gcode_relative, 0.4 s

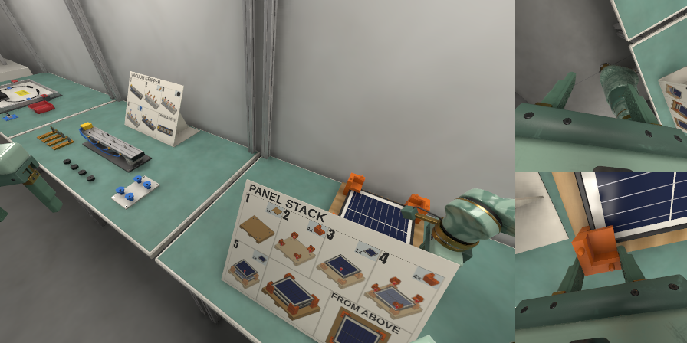R 246 -481 90, 1 0 -100, 67 -74 1, 49. L 457 315 315, 0 0 -100, -1 -100 0, 77. Base. Camera 119 -22 615, 72 -20 -66, -26 -96 0

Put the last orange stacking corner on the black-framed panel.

T1 G91 G1 X-0.2 Y-0.2 Z-2.7 A0.0 B0.0 C0.0 S76.3
